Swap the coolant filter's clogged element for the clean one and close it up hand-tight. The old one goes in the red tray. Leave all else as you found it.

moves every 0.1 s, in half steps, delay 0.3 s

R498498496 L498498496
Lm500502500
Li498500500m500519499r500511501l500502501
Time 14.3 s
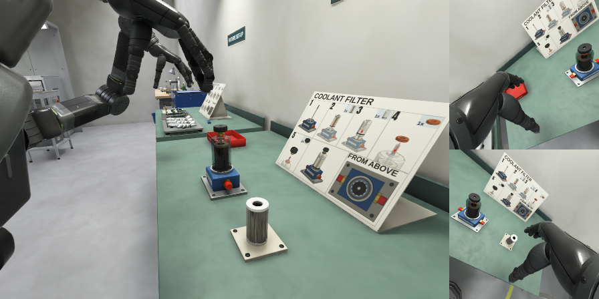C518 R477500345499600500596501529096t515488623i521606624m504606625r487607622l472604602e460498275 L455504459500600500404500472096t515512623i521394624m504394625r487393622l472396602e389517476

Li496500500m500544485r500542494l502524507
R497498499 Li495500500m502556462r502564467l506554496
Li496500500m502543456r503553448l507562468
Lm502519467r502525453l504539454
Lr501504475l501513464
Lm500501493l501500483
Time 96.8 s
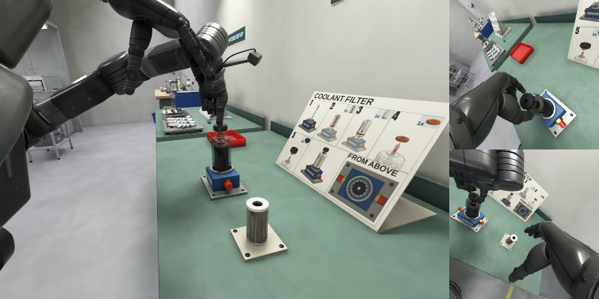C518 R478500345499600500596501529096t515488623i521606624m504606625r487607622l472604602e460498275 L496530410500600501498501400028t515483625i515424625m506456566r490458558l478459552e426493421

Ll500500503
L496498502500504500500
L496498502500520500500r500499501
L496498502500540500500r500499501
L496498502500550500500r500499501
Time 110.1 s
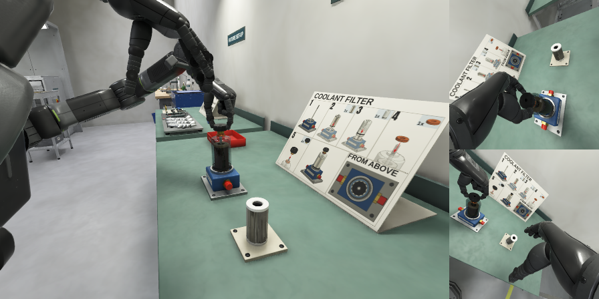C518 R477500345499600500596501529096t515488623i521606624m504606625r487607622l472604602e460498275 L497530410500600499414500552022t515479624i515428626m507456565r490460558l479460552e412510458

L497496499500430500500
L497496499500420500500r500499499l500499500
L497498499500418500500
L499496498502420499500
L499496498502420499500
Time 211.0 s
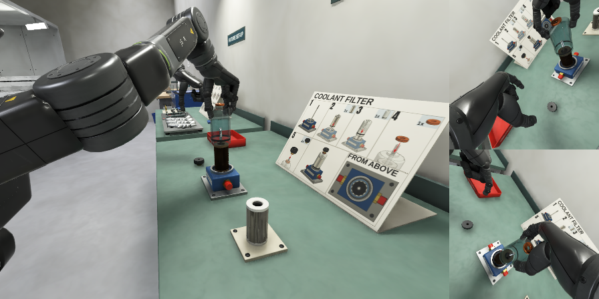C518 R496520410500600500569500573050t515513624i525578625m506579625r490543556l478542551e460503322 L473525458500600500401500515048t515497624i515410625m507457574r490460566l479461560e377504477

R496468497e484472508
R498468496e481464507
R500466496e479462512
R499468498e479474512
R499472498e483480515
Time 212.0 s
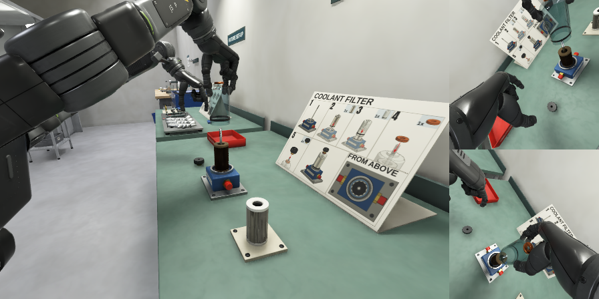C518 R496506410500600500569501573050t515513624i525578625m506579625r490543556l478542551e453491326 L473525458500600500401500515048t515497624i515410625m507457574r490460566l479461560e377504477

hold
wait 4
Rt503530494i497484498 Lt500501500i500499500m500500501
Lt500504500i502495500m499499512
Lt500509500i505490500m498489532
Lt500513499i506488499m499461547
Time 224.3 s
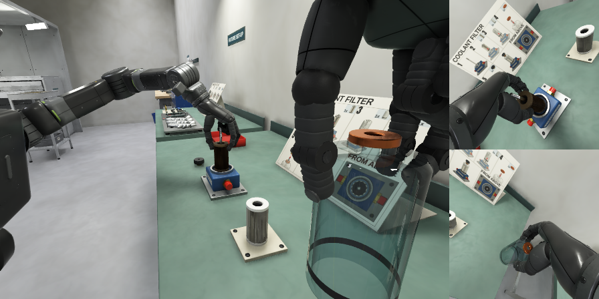C518 R521511284500600499596500529050t515513625i524577625m507578625r490543556l478542551e443505241 L497546410500600500401500515036t515480624i524429625m506429625r490458556l478458551e407501459

L496490502
L496488500
L496486500
L497486499
L498490501
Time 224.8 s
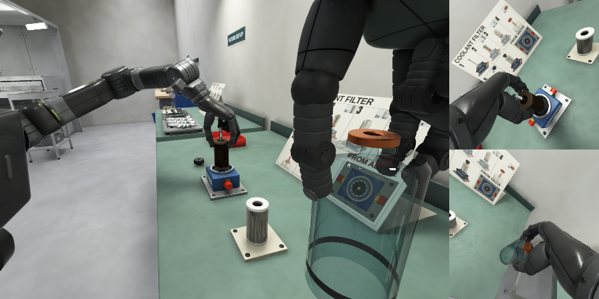C518 R521511284500600499596500529050t516513625i524578625m507578625r490543556l478542551e443505241 L497544410500600500401500515036t515480624i524429625m506429625r490458556l478458551e407501459

hold
L496496502
hold
Rt501531493
hold
L496492502
L496484502
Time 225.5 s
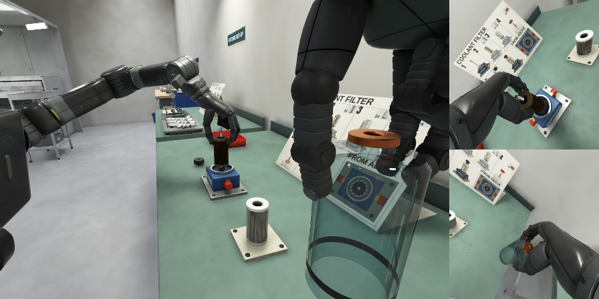C518 R521511284500600499596500529050t516513624i524578625m507578625r490543556l478542551e443505241 L497542410500600500401500515036t515480624i524429625m506429625r490458556l478458551e407500458

L497474504
L497468504
L497460504
L497454499
L497452499e500478487
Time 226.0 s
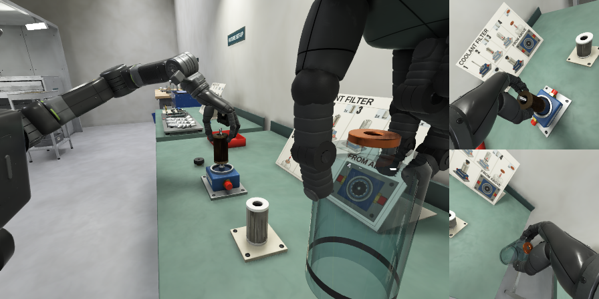C518 R521511284500600499596500529050t516513624i524578625m507578625r490543556l478542551e443505241 L497539410500600500401500515036t515480624i524429625m506429625r490458556l478458551e407499458

L496454497
L495454498
L495454498
L498452501
L498452501
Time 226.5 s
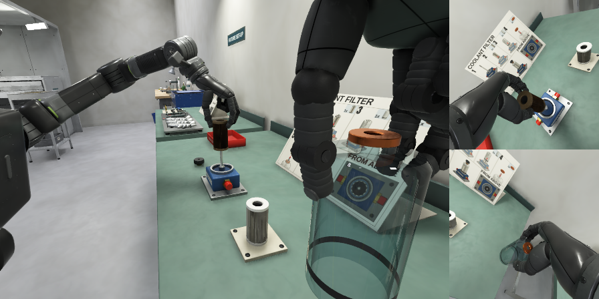C518 R521511284500600499596500529050t516513624i524578625m507578625r490543556l478542551e443505241 L497528410500600500401500515036t515480624i524429625m506429625r490458556l478458551e406495456

L496454502
L496454502
L497456504
L497460504e501482484
L496470502
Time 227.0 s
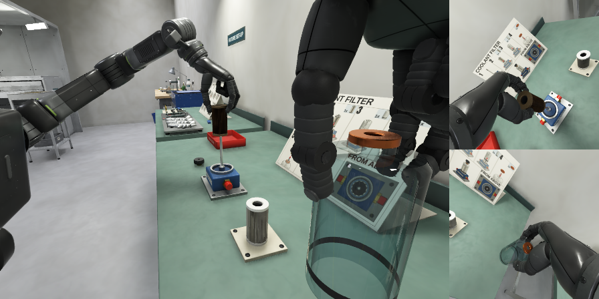C518 R521511284500600499596500529050t516513624i524578625m507578625r490543556l478542551e443505241 L497518409500600500401500515036t515480624i524429625m506429625r490458556l478458551e407491453

L496478502
L496486502
hold
hold
hold
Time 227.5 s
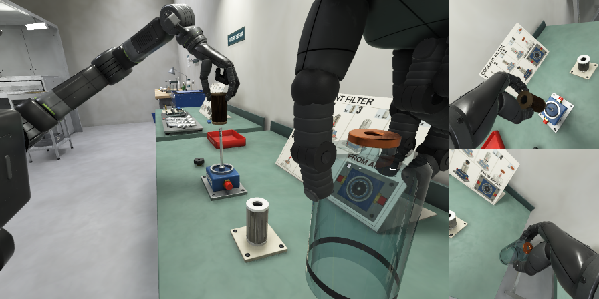C518 R521511284500600499596500529050t516513624i524578625m507578625r490543556l478542551e443505241 L497510410500600500401500515036t515480624i524429625m506429625r490458556l478458551e407488450

L495498513502498499500
L494496528502496499500
L491494545500492500500
L488494557500488500500
L486498571500486500500
Rt500530493 L484502581500484500500e472506529
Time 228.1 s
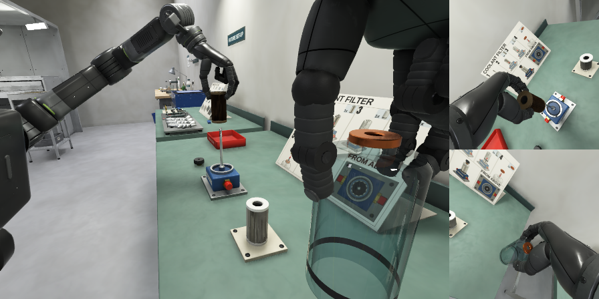C518 R521511284500600499596500529050t516513624i524578625m507578625r490543556l478542551e443505241 L496510413500600501401500513036t515480624i524429625m506429625r490458556l478458551e406488451

L485512583500482500500e470508530
L485518579499482498500e473512531
L488526580500482500500e475518530
L488528584500482500500e477518529
L487530582500482500500
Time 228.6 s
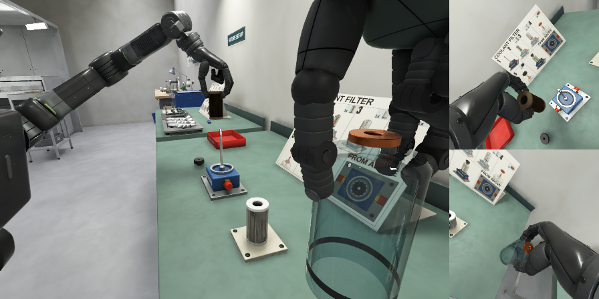C518 R521511284500600499596500529050t514513624i524577625m507578625r490543556l478542551e443506241 L493511431500600500400500499036t515480624i524429625m506429625r490458556l478458551e400489458

Rt503531494 L486528580502480499500
L485530579502480499500
L486530580500482500500
L488530580500482500500
L489532581500480500500e486516516
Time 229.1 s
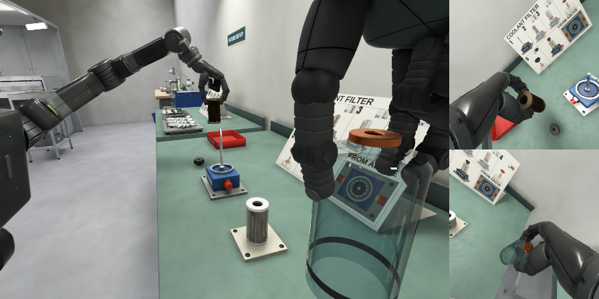C518 R521511284500600499596500529050t514513624i524577625m507578625r490543556l478542551e443505241 L491519451500600501401500483036t515480624i524429625m506429625r490458556l478458551e394494465

L491534580500480500500e485516514
L489532581500482500500e487516513
L490530579502482499500
L493528577502482499500
Rt504531493 L503530574500484500500
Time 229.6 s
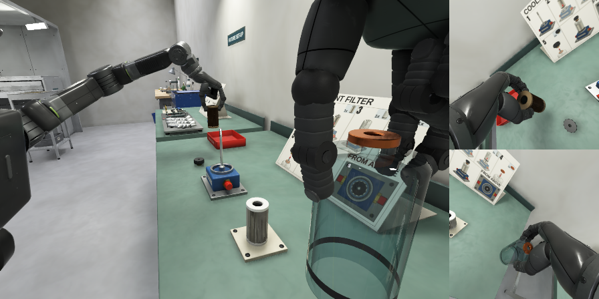C518 R521511284500600499596500529050t514513625i524577625m507578625r490543556l478542551e443506241 L489527471500600500405500468036t515480624i524429625m506429625r490458556l478458551e389499470

L513532576500486500500
L518532573500486500500
L518530573502486499500
L518530573501488497500
L517530574501488497500
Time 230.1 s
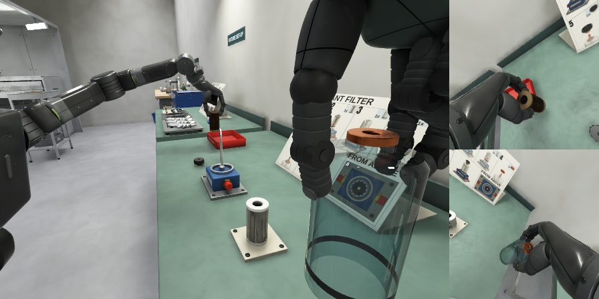C518 R521511284500600499596500529050t516513624i524578625m507578625r490543556l478542551e443505241 L489536491500600500411500455036t515480624i524429625m506429625r490458556l478458551e390504472

L517538570502488499500t503473493i497514497m500513495r500499499
L515546562502490499500
L512552547502494499500
L507552532
L505542520
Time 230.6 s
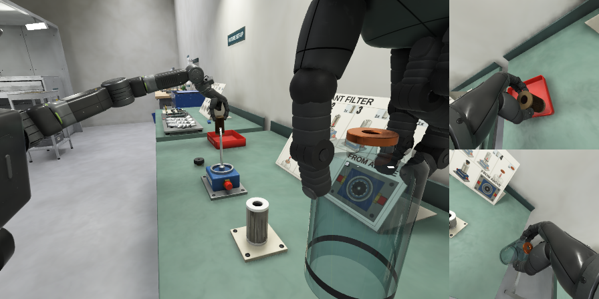C518 R521511284500600499596500529050t516513624i524578625m507578625r490543556l478542551e443505241 L494545509500600500416500445036t516480625i523429625m506429625r490457556l478458551e400509468

L501532511
L500516504
hold
Lt501473492i499514496
hold
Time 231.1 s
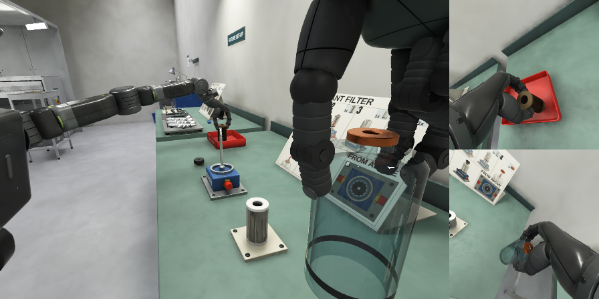C518 R521511284500600499596500529050t516513624i524578625m507578625r490543556l478542551e443505241 L496556516500600501417501444036t516480625i522429626m506430625r490457556l478458551e407516465

hold
Rt501531493
hold
L496496496
hold
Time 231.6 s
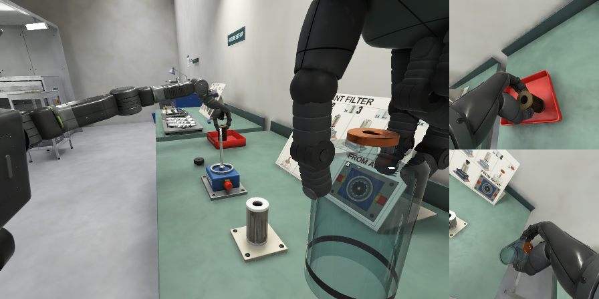C518 R521511284500600499596500529050t516513624i524578625m507578625r490543556l478542551e443505241 L497556516500600501417501444036t516480624i523429625m506429625r490457556l478458551e407517464

hold
hold
L497498499t500473493
L497502499
L499504498
L497506499
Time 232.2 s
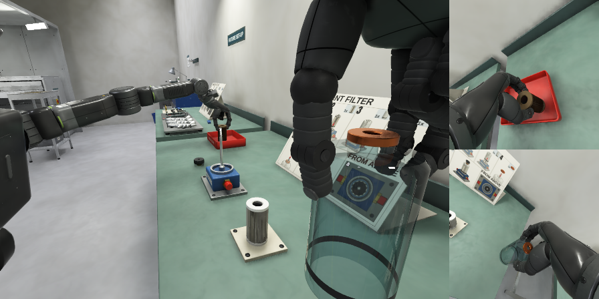C518 R521511284500600499596500529050t515513624i524578625m507578625r490543556l478542551e443505241 L496556515501600501417501444036t516480624i523429625m506429625r490457556l478458551e406517465

L496504497
L495504498
hold
L496502500
L496502497498500501500
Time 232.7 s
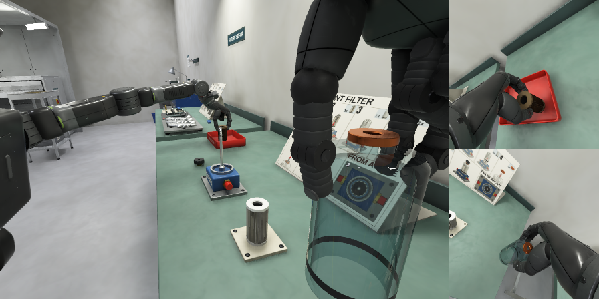C518 R521511284500600499596500529050t515513624i524578625m507578625r490543556l478542551e443505241 L497558515501600501417501444036t514480624i523430625m506429625r490457556l478458551e406517465

L496502497
L496502497t503473493i499513497
hold
L496500500
L496500500
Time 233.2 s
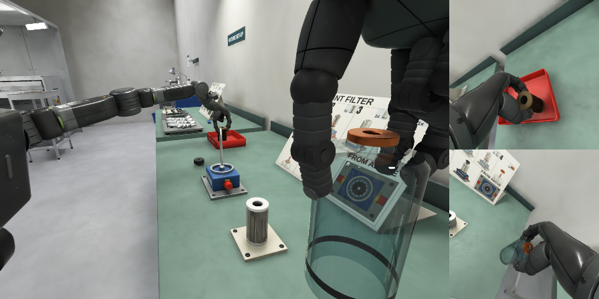C518 R521511284500600499596500529050t515513624i524578625m507578625r490543556l478542551e443505241 L497559515500600500417500444036t514480624i523430625m506429625r490457556l478458551e406518465

L496502500
L497504499e503496496
L499506498
L497498499e503504496
hold
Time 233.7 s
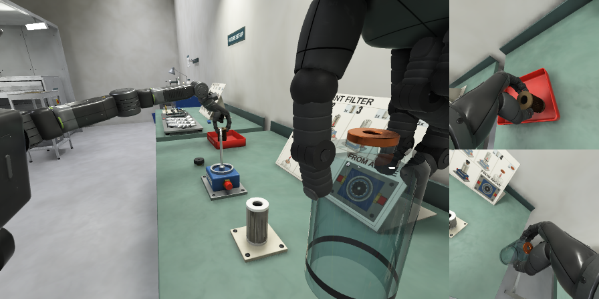C518 R521511284500600499596500529050t515513624i524578625m507578625r490543556l478542551e443505241 L496560515500600500417500444036t515480624i523430625m506429625r490457556l478458551e406518466

hold
L497498499
hold
hold
Lt502482496i499508498m500508497
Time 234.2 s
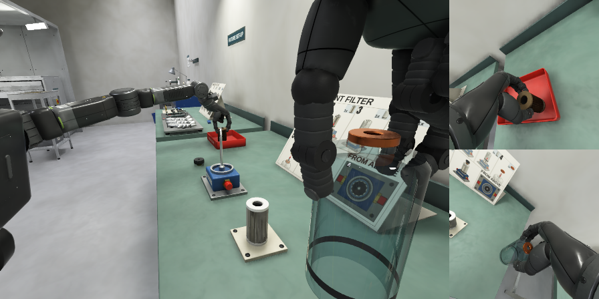C518 R521511284500600499596500529050t515513624i524578625m507578625r490543556l478542551e443505241 L496560515500600500417500444036t515481624i523430625m506430625r490457556l478458551e406518466

Lt500496500i500502500m500502500
Lt500501500i500499500m500499500
Lt500501500i500499500m500499500
Lt500501500i500498500m500498500
Lt500502500i500497500m500498500
Lt500506500i500493500m500493500r500501502l500501501
L497498499t500510500i500488500m500488500r500503503l501502505
Li500488500m500488500r500502506l500501504
Lr500501504l501502504
Ll500501504
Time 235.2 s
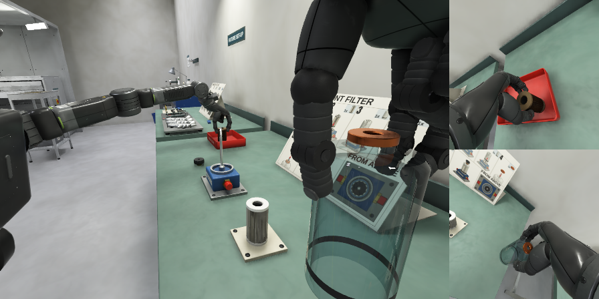C518 R521511284500600499596500529050t515513624i524578625m507578625r490543556l478542551e443505241 L496560515500600500417500444045t515485625i523425626m506425625r490457556l478459551e406518465

Lr500500502l501501504
L497496499i500499500m500499500r500500502l500499503
L497492499r500500502l501500502
L496484497t500501500i500498500m500498500r500500502
L498474496r500500502
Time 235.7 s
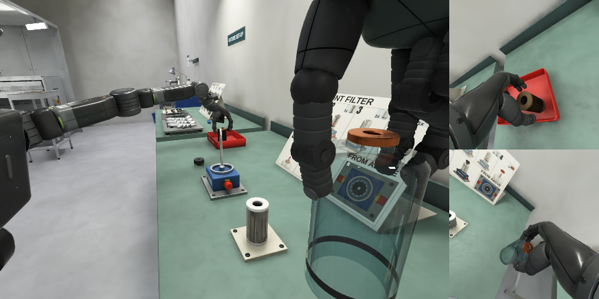C518 R521511284500600499596500529050t515513624i524578625m507578625r490543556l478542551e443505241 L496560515500600500417500444065t515494625i523413626m506414625r490460562l478461557e406518465

L497464495r500500502
L497458495
L496458496r500500501
L496464496
L494472496
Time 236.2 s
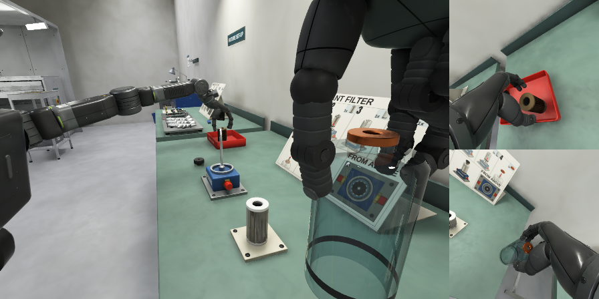C518 R521511284500600499596500529050t515513624i524578625m507578625r490543556l478542551e443505241 L497556515500600500417500444068t515494625i523412626m506412625r490460565l479461559e407516464

L494482496
hold
hold
hold
hold
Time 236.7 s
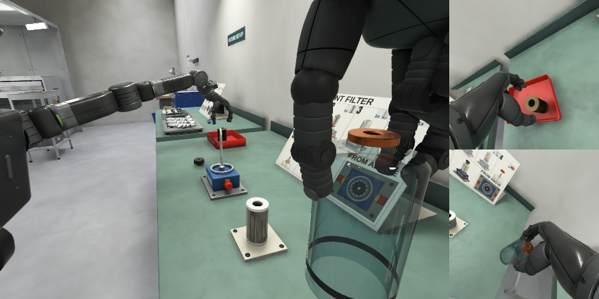C518 R521511284500600499596500529050t515513624i524578625m507578625r490543556l478542551e443505241 L496548514500600500417500444068t515494625i523411626m506412625r490460566l479461559e408513463

hold
hold
L496500500
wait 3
L492490488500502500500
L487480478500504500500
L479468461502508499500
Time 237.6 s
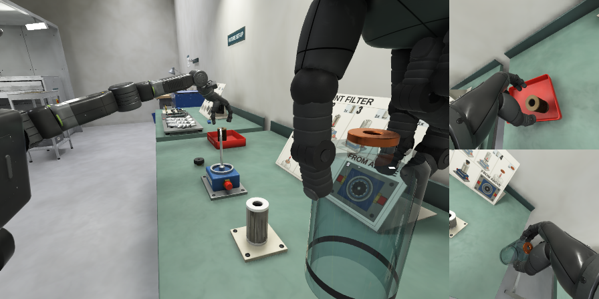C518 R521511284500600499596500529050t515513624i524578625m507578625r490543556l478542551e443505241 L496548514500600500417500444068t515494625i523411626m506412625r490460566l479461559e408513463

L477462444499512498500
L478456428499516498500
L482452418500518500500
L487454410500518500500e475474508
L491456406498518501500e485474501
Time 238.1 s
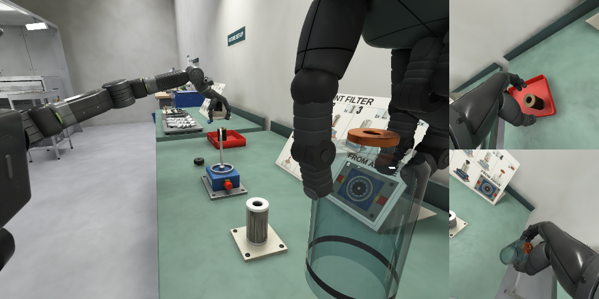C518 R521511284500600499596500529050t515513624i524578625m507578625r490543556l478542551e443505241 L493543507500600501415501448068t515494625i523411626m506412625r490460566l479461559e398510469

L494462407498518501500e487478497
L495466404498518501500
L498468401498518501500
L499466398500518500500
L501464399500518500500
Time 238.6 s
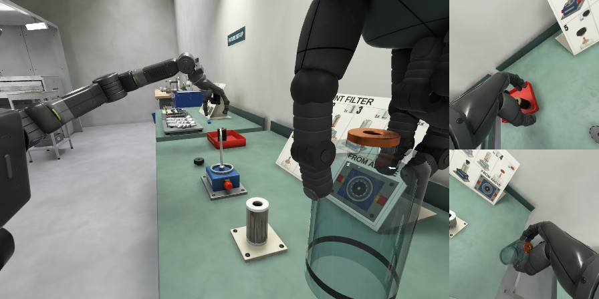C518 R521511284500600499596500529050t515513624i524578625m507578625r490543556l478542551e443505241 L491533485501600501408501462068t515494625i523411626m506412625r490460566l479461559e391505472

L502464401500518500500e517476480
L501462403498518501500e520474477
L497466403498518501500e518476478
L500470404498518501500e522480476
L503472403500518500500e524480472
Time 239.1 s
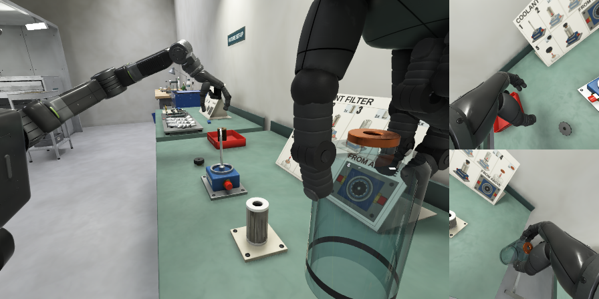C518 R521511284500600499596501529050t515513624i524578625m507578625r490543556l478542551e443505241 L491525460501600501403501477068t515494625i523411626m506412625r490460566l479461559e393500469

L508478404500518500500e531484469
L511486405500516500500e532484466
L515492408500516500500
L517496407499516498500
L518498406497514499500
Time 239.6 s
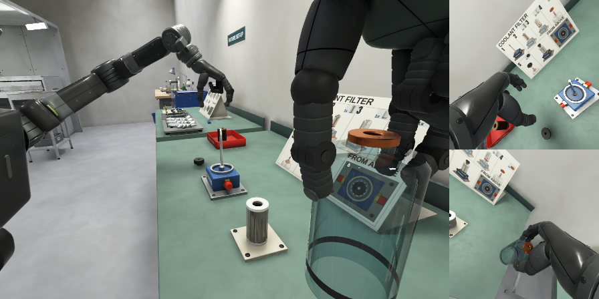C518 R521511284500600499596500529050t515513624i524578625m507578625r490543556l478542551e443505241 L492518436500600501400500492068t515494625i523411626m506412625r490460566l479461559e398495463

L517498404498514501500
L518500402500514500500e540488447
Rt503531493i497486498m500485495 L518500402500514500500e539488443
L520498405499514498500e540490440
L522498404499516498500
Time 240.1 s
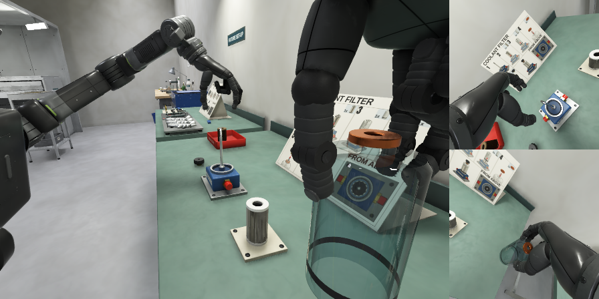C518 R521511284500600499596500529050t515513624i524578625m507578625r490543556l478542551e443505241 L497517412500600500400500505068t515494625i523411626m506412625r490460566l479461559e408492453

L523502406499514498500
L523506406500514500500
L523514411500512500500
L521522416500512500500
L521534416499510498500e529514437
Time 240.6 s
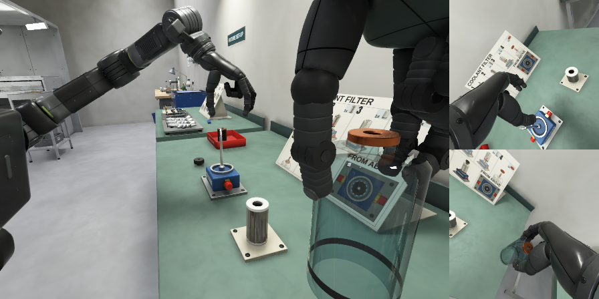C518 R521511284500600499596500529050t516513624i523578626m506578625r490543556l478542551e443505241 L503518387500600500402500518068t515494625i523411626m506412625r490460566l479461559e418490438

L522542413499508498500
L520546414499506498500
Rt501530493i499485498 L520546419499506498500
L517552431499506498500
L514562446500506500500
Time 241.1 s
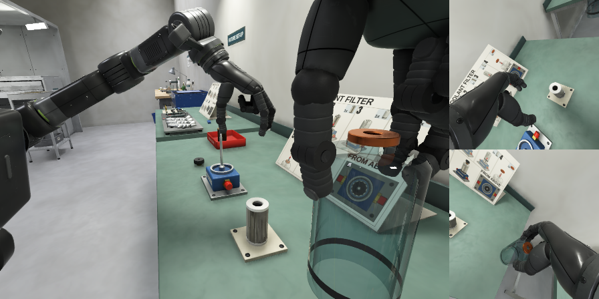C518 R521511284500600499596500529050t516513624i523578626m506578625r490543556l478542551e443505241 L510525364500600500404500527068t515494625i523411626m506412625r490460566l479461559e426494421

L508570467
L502568486
L499556498
L496540502
L496522502
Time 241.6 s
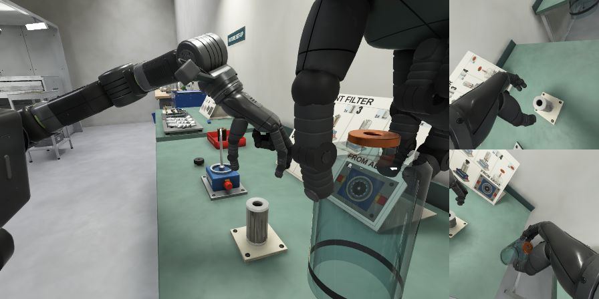C518 R521511284500600499596500529050t516513624i524578626m507578625r490543556l478542551e443505241 L514540348500600500405499532068t515494625i523411626m506412625r490460566l479461559e432502408

hold
hold
hold
hold
hold
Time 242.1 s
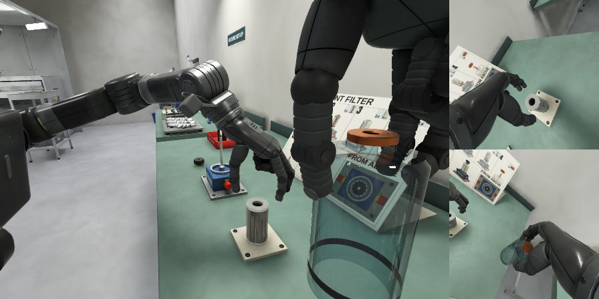C518 R521511284500600499596500529050t516513624i524578626m507578625r490543556l478542551e443505241 L515549347500600500405500532068t515494625i523411626m506412625r490460566l479461559e433507410

Rt500530493 L497496504
hold
L497496504
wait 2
L496502502
L496508500t500499500i500501500m500501500
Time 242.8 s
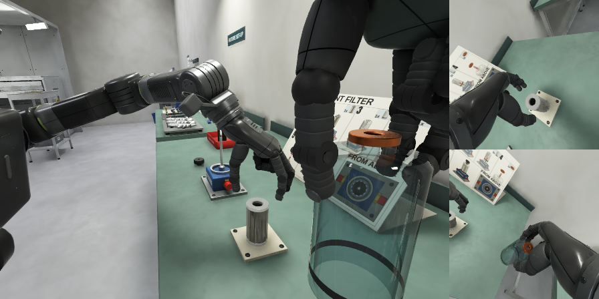C518 R521511284500600499596500529050t514513624i524578626m507579625r490543556l478542551e443505241 L515549348500600500405500532068t515494625i523411626m506412625r490460566l479461559e433507410

L496516500t501495500i500502500m500503500
L496522500t500499500i500501500m500502500
L496526502t500497500i500501500m500502500
L496526502t500490499i500506500m500506499r500500498l500499498
Rt503530493 L498522501t500501500i500499500m500501500r500500501l500499500e504522500
L497520499t500493500i500504500m500505500r500500499l500500499e504526500
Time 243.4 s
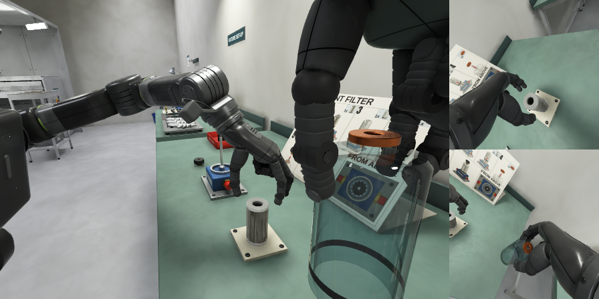C518 R521511284500600499596500529050t514513624i524578626m507579625r490543556l478542551e443505241 L514552347500600500405500532063t515492625i523413626m506414625r490460566l479461559e434508411

L497514499t500503500i500501500m500499501r500500501l500500501
L497506499
Lr500500501
L496500502t500502500
hold
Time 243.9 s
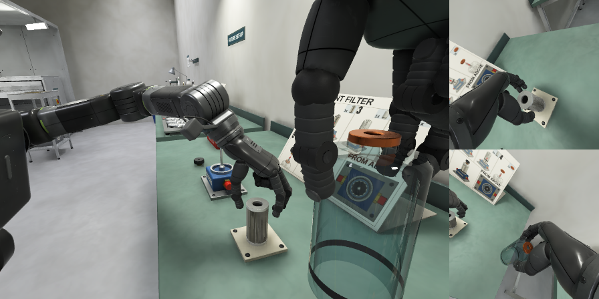C518 R521511284500600499596500529050t515513624i524578626m507579625r490543556l478542551e443505241 L515558347500600500405500532054t515487625i523416626m506418625r490460565l479461559e435513412

hold
Lm500501500
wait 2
Lt500495500i500505500m500506500
hold
Lm500506500
Lt500496500i500505500m500506500
Lt500496500i500505500m500506500
